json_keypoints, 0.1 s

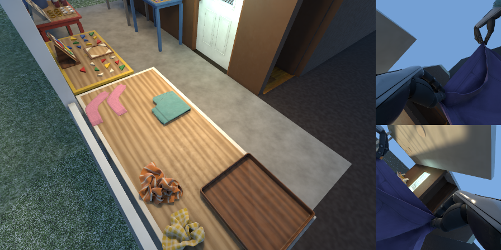R 550 -162 1432, 61 22 -76, 72 27 65, 0, tips 15 39 125, 22 49 125, 3 48 126. L 547 168 1432, 54 -36 -76, -63 43 -65, 0, tips 17 -43 123, 21 -56 126, 5 -53 125. Base. Camera -40 1132 1970, 62 15 -77, 28 -96 4
{"right": {"points": [477.3, -188.0, 1523.8, 542.9, -164.4, 1425.7, 557.2, -159.0, 1438.6], "thumb": [14.7, 38.8, 124.9], "index": [21.5, 49.0, 125.3], "middle": [2.9, 47.6, 125.7]}, "left": {"points": [483.0, 211.4, 1523.2, 541.0, 172.5, 1425.1, 553.6, 163.9, 1438.0], "thumb": [16.6, -42.9, 122.5], "index": [21.2, -55.9, 126.2], "middle": [5.4, -52.9, 124.7]}, "base": [0.0, 0.0, 0.000]}

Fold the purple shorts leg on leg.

{"right": {"points": [476.9, -188.0, 1523.9, 542.5, -164.2, 1425.8, 556.8, -158.8, 1438.7], "thumb": [20.2, 78.9, 103.1], "index": [17.6, 22.8, 110.8], "middle": [5.9, 33.9, 117.3]}, "left": {"points": [482.9, 212.1, 1523.5, 540.9, 173.3, 1425.3, 553.6, 164.8, 1438.2], "thumb": [20.5, -74.3, 104.9], "index": [19.1, -28.8, 112.1], "middle": [5.2, -42.9, 119.0]}, "base": [63.5, -16.5, 0.072]}
